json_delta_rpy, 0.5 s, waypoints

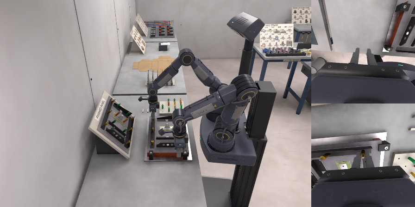R 511 -128 943, 0 0 -100, 13 -99 0, 15. L 299 356 1074, 0 0 -100, 13 -99 0, 22. Base. Camera 255 1279 1966, 14 -83 -54, -99 -15 -3

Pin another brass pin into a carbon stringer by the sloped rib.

{"right": {"position": {"x": 0.0, "y": -0.9, "z": -4.5}, "rotation": {"roll": -0.2, "pitch": 0.0, "yaw": 0.0}, "grip": 0.00}, "left": {"position": {"x": 0.4, "y": -0.1, "z": -0.2}}, "base": {"forward": 0.0, "left": -0.1, "turn_left": 0.0}}
